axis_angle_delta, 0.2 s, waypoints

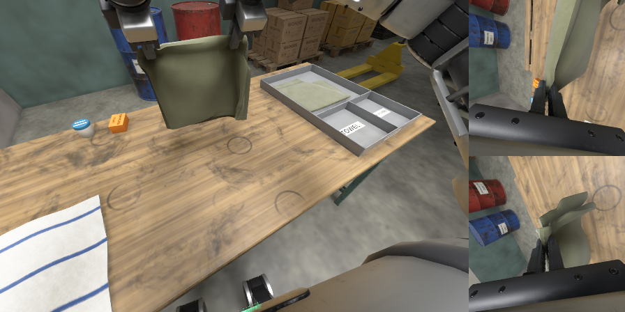R 589 -168 330, 60 4 -80, -79 -5 -61, 7. L 575 28 331, 60 4 -80, -80 -6 -60, 7. Base. Head -17 49. Camera 115 -23 466, 63 -20 -75, -30 -95 0

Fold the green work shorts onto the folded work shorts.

right position: -0.1 -0.1 0.1; rotation: 0.29 -0.65 -0.70 0.1; gripper: 0.7
left position: 0.0 -0.1 0.0; rotation: 0.83 -0.55 -0.03 0.1; gripper: 0.7
base: -0.5 0.0 -3.3
